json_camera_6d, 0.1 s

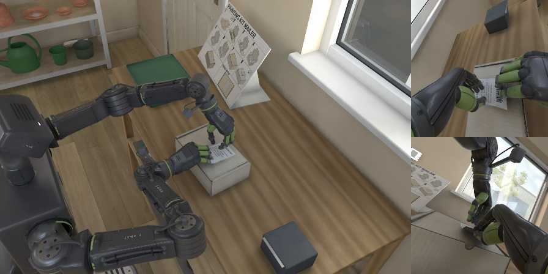R -4 56 1272, 66 7 75, 57 -70 -43, 0, tips 14 40 124, 20 50 125, 4 53 124, -13 50 120, -28 49 109. L 41 22 1290, -11 66 74, -89 -40 23, 16, tips 15 -31 124, 21 -62 125, 4 -62 125, -13 -62 122, -28 -65 109. Base. Camera 1843, 2 -70 -71
{"right": {"position": [-0.004, 0.056, 1.272], "rotation": [-0.497, -0.709, 0.501, 0.567, -0.702, -0.431], "gripper": 0.000, "thumb": [0.014, 0.040, 0.124], "index": [0.020, 0.050, 0.125], "middle": [0.004, 0.053, 0.124], "ring": [-0.013, 0.050, 0.120], "little": [-0.028, 0.049, 0.109]}, "left": {"position": [0.041, 0.022, 1.290], "rotation": [-0.449, 0.629, -0.635, -0.886, -0.403, 0.228], "gripper": 0.016, "thumb": [0.015, -0.031, 0.124], "index": [0.021, -0.062, 0.125], "middle": [0.004, -0.062, 0.125], "ring": [-0.013, -0.062, 0.122], "little": [-0.028, -0.065, 0.109]}, "base": [0.000, 0.000, 0.000]}

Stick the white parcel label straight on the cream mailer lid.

{"right": {"position": [-0.004, 0.056, 1.272], "rotation": [-0.497, -0.709, 0.501, 0.567, -0.702, -0.430], "gripper": 0.000, "thumb": [0.017, 0.054, 0.119], "index": [0.020, 0.039, 0.121], "middle": [0.004, 0.050, 0.123], "ring": [-0.012, 0.049, 0.120], "little": [-0.028, 0.050, 0.109]}, "left": {"position": [0.042, 0.032, 1.299], "rotation": [-0.455, 0.620, -0.639, -0.883, -0.408, 0.233], "gripper": 0.016, "thumb": [0.015, -0.032, 0.124], "index": [0.021, -0.062, 0.126], "middle": [0.004, -0.062, 0.125], "ring": [-0.013, -0.062, 0.122], "little": [-0.028, -0.065, 0.109]}, "base": [0.000, 0.000, 0.000]}
